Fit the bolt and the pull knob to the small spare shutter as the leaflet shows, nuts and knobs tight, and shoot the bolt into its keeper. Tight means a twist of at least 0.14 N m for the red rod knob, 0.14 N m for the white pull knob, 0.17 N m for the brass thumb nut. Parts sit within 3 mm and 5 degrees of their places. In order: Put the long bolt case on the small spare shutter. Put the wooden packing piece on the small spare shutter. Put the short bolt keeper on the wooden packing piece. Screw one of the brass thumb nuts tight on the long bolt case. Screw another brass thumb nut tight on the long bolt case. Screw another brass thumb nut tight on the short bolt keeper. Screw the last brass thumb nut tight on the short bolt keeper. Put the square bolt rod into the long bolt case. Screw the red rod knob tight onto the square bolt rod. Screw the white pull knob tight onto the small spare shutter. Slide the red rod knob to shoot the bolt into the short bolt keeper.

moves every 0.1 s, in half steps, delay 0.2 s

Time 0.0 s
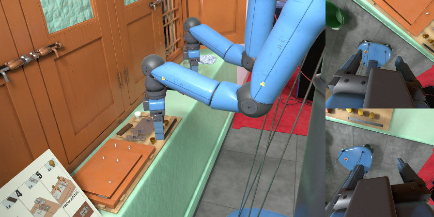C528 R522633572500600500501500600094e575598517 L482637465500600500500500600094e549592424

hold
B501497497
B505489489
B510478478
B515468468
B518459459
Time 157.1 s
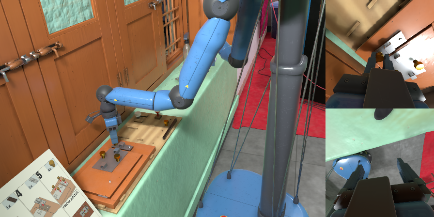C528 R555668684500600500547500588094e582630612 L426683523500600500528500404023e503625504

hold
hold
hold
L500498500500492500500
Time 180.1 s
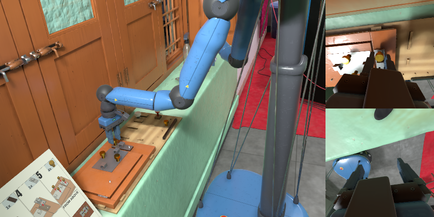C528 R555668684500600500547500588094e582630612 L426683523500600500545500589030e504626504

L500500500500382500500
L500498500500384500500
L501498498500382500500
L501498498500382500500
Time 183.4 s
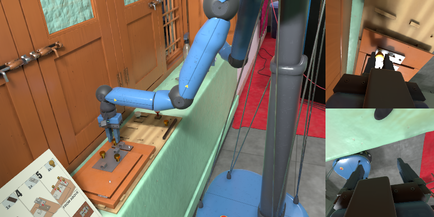C528 R555668684500600500547500588094e582630612 L426683523501600500590500456024e503625504

L498500499500570500500
L500500500500530500500
hold
hold
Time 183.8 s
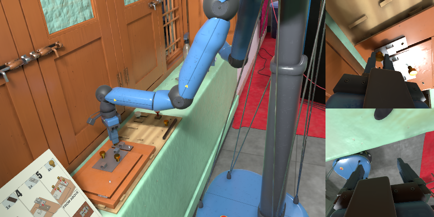C528 R555668684500600500547500588094e582630612 L425683523501600500546499411023e503625504

L503500499500508500500
L503500499500514500500
L503500499500510500500
hold
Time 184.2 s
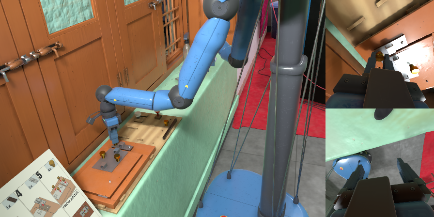C528 R555668684500600500547500588094e582630612 L425683523500600500542500409023e503625504

L501500498500502500500
hold
L500500500500502500500
L500500500500508500500
L502500501500514500500
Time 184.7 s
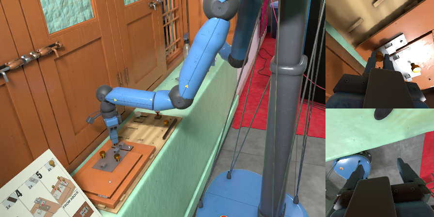C528 R555668684500600500547500588094e582630612 L426683523500600500539500408023e503625504

L503500499500510500500
hold
L501500498
hold
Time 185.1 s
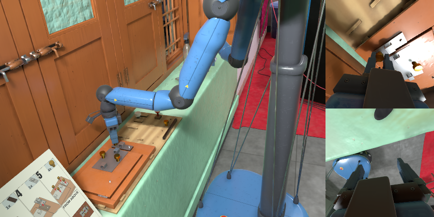C528 R555668684500600500547500588094e582630612 L426683523500600500534500406023e503625504

L500500500500500500514
L500500500500500500509
hold
hold
hold
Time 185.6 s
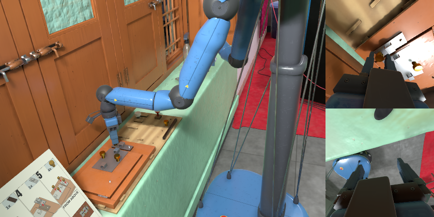C528 R555668684500600500547500588094e582630612 L426683523500600500534500406037e503625504

hold
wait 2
L500486500
L503474503500498500506
L521474518500484500500
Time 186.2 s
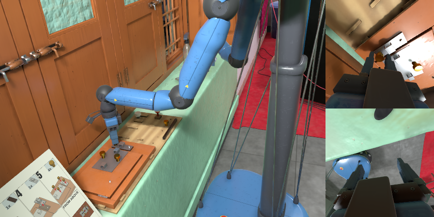C528 R555668684500600500547500588094e582630612 L426683523500600500534500406032e503625504

L544482535500466500500
L564492552500440500500
L580500561500416500500
L580502561501406498500
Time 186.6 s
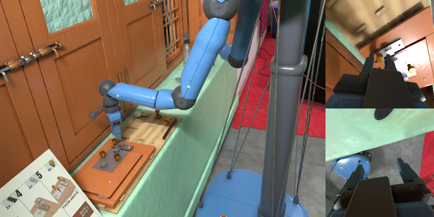C528 R555668684500600500547500588094e582630612 L432678529500600500551500414038e510628505

L574502556501404498500
L566504553501402498500
L564506552500402500500
L564506552500404500500
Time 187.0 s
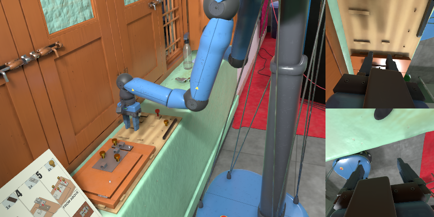C528 R555668684500600500547500588094e582630612 L449679542500600500595500468038e520631506

L567504551501404498500
L567506551503404499500
L569508552502406501500
L575512559500408500500
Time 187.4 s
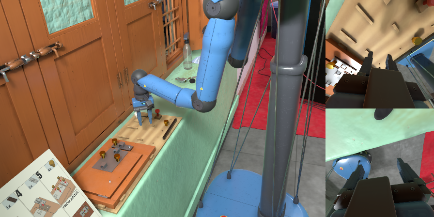C528 R555668684500600500547500588094e582630612 L463680553500600500592500540038e527632505

L578518565501412498500
L564522554501434498500
L541522536501458498500
L521512518503480499500
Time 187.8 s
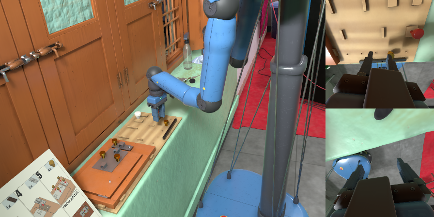C528 R555668684500600500547500588094e582630612 L480683566500600499548501588038e531632506

L507504505
hold
L498500499500500500500
L500500500
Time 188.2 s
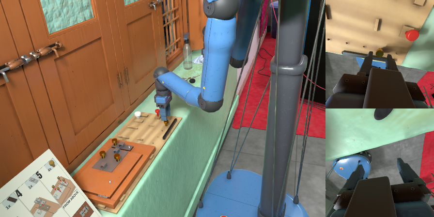C528 R555668684500600500547500588094e582630612 L484685570500600500536500593038e531632506

L500510500
L501522498
L501524498
L501520498
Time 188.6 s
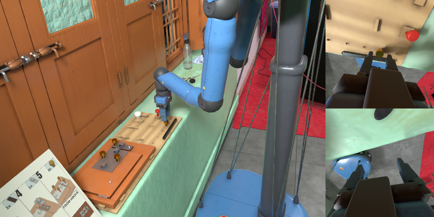C528 R555668684500600500547500588094e582630612 L484687570500600500536500593038e532632506

L500514500
L500510500
hold
L501502498
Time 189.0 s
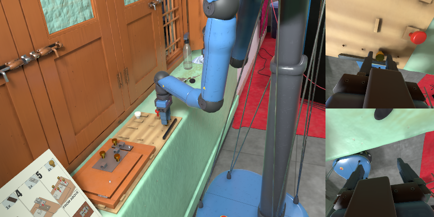C528 R555668684500600500547500588094e582630612 L484691570500600500536500593038e532632506

L501500498500500500462
hold
hold
hold
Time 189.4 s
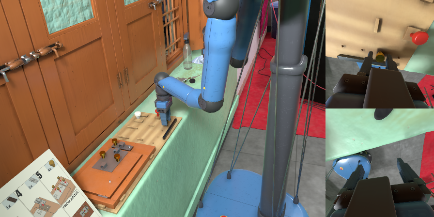C528 R555668684500600500547500588094e582630612 L484692569500600500536500593038e532632505

hold
hold
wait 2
L502484501
L499468497500496500500
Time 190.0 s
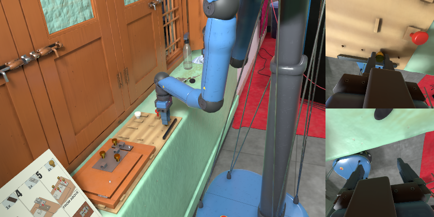C528 R555668684500600500547500588094e582630612 L484692569500600500536500593023e532632505

L484462478500480500500
L467462455500460500500
L450468434500432500500
L438476422500410500500
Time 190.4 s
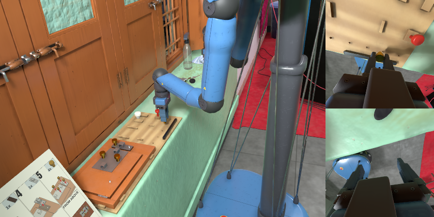C528 R555669684500600500547500588094e582630612 L480684565500600500520500598023e532633504

L437484420500402500500
L439490425498400499500
L440490428497398501500
L441490430497398501500
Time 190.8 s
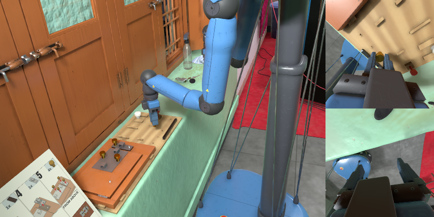C528 R555668684500600500547500588094e582630612 L467680548501600501451500587023e531633501

L442492429499400502500
L442496422500400500500
L439500416498402499500
L436502417497410501500
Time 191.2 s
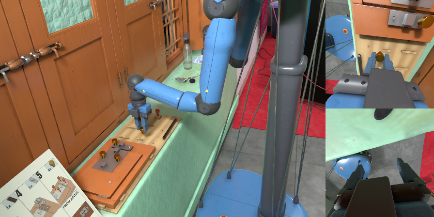C528 R555668684500600500547500588094e582630612 L454679532500600501404500528023e527632501

L448506434499432502500
L465510456499458502500
L481506479497482501500
hold
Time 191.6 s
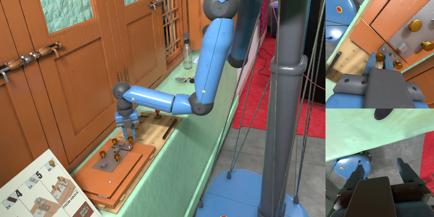C528 R555668684500600500547500588094e582630612 L443680517500600500403500476023e520631500

L500498500500500500500
hold
hold
L500504500
L501506503
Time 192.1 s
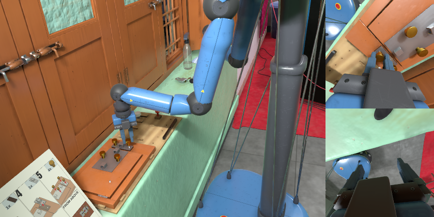C528 R555668684500600500547500588094e582630612 L442680516500600500403500474023e520631500

L501506503
L501506503
L499508502
L500510500502508501500
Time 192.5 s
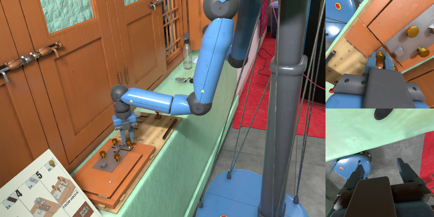C528 R555668684500600500547500588094e582630612 L442682517500600500403500474023e520631500

L500506500502548501500
L500504500500594500500
L500504500500614500500
L500504500500618500500
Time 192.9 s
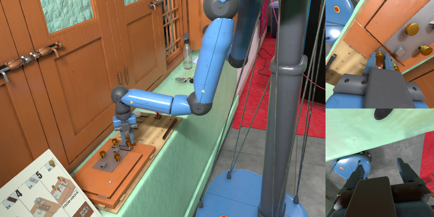C528 R555668684500600500547500588094e582630612 L442683517500600500400500499023e520631500

L500504500500618500500
L500504500500618500500
L498504499500620500500
L498504499500620500500
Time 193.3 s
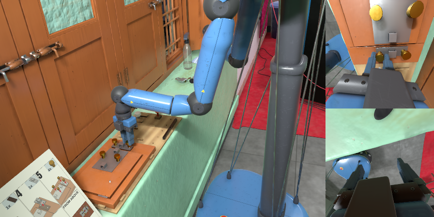C528 R555668684500600500547500588094e582630612 L442683517500600500436500577023e520631500

L497504501500618500500
L497504501500620500500
L497504501500620500500
L497504501500618500500
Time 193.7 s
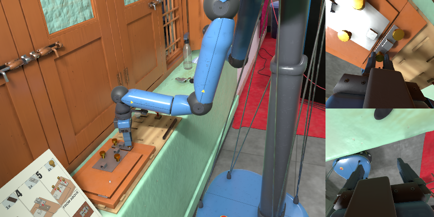C528 R555668684500600500547500588094e582630612 L443683516500600500520500598023e520631500

L497504501500618500500
L497504503502620501500
L497504503502620501500
L497504503500618500500
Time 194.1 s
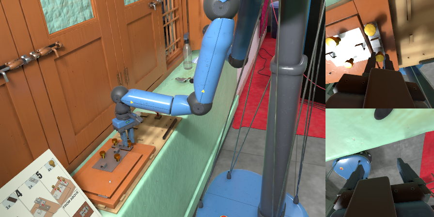C528 R555668684500600500547500588094e582630612 L442683516500600499589500545023e520631500

L498504504500620500500
L499504502502620501500
L499504502503620499500
L498504504500610500500
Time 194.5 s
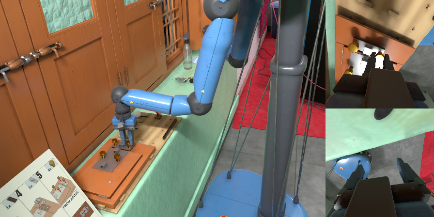C528 R555668684500600500547500588094e582630612 L442683516500600499591500459023e520631500

L498504504500568500500
L499502502500526500500
hold
hold
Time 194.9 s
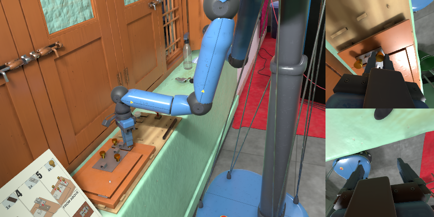C528 R555668684500600500547500588094e582630612 L442683516500600499549500413023e520631500

L499504502500500500514
L499504502500500500507
hold
hold
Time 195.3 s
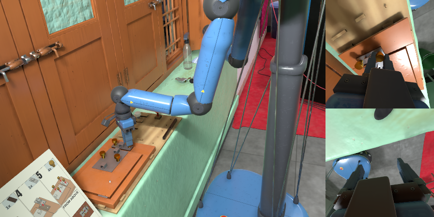C528 R555668684500600500547500588094e582630612 L442683516500600499548500412023e520631500

hold
hold
L500498500502492501500
L500496500502450501500
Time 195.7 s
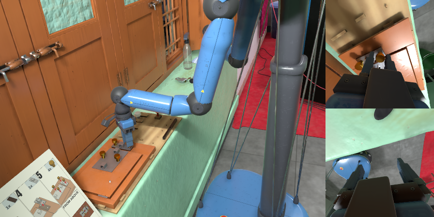C528 R555668684500600500547500588094e582630612 L442684517500600499548499412030e520631500

L501496498500406500500
L500498500500386500500
L500500500500384500500
L502500501500382500500
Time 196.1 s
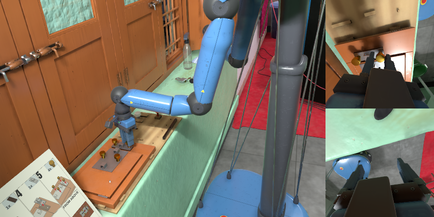C528 R555668684500600500547500588094e582630612 L442683516500600500583500444030e520631500

L502498501500382500500
L500498500500384500500
L500498500501384498500
L501500498501382498500
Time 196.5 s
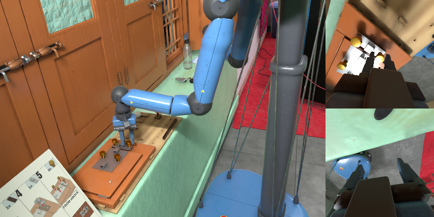C528 R555668684500600500547500588094e582630612 L442683517500600500595500530030e520631500

L501500498500382500500
L502500501500382500500
L502498501500382500500
L500498500500382500500
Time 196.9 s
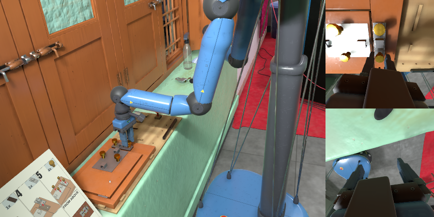C528 R555668684500600500547500588094e582630612 L442683516500600500536500593030e520631500

L500500500500384500500
L500500500500384500500
L501500498500382500500
L501500498500382500500
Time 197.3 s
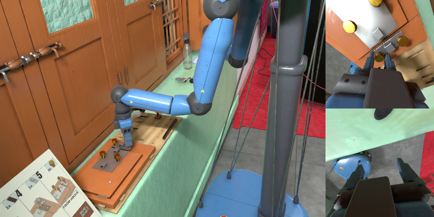C528 R555668684500600500547500588094e582630612 L442683517500600500450500587030e520631500

L500500500500382500500
L500500500500382500500
L500500500500392500470
L500500500500434500500
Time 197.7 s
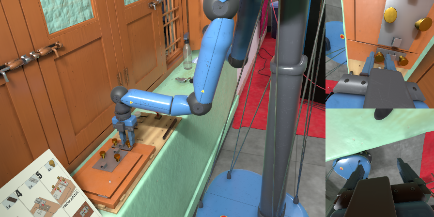C528 R555668684500600500547500588094e582630612 L442683516500600500401500515030e520631500

L500500500500476500500
hold
hold
L500500500
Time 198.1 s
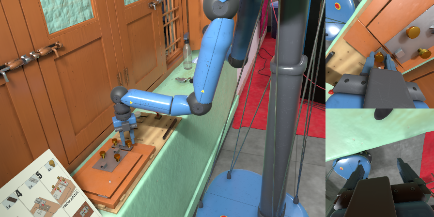C528 R555668684500600500547500588094e582630612 L442683516501600500404501474024e520631500

L500500500499508502500
L500500500499550502500
L500500500500594500500
L500500500500614500500
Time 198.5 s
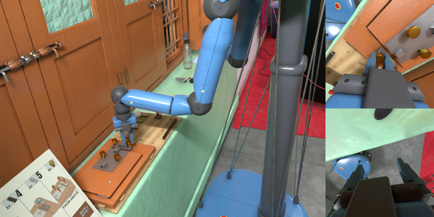C528 R555668684500600500547500588094e582630612 L442683516500600500402500481023e520631500

L500500500500618500500
L500500500500618500500
L500498500500618500500
L500498500500618500500
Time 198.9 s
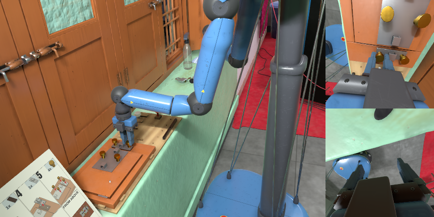C528 R555668684500600500547500588094e582630612 L442683517500600500421500562023e520631500

L500498500500618500500
L500498500500618500500
L500498500500618500500
L500498500500616500500
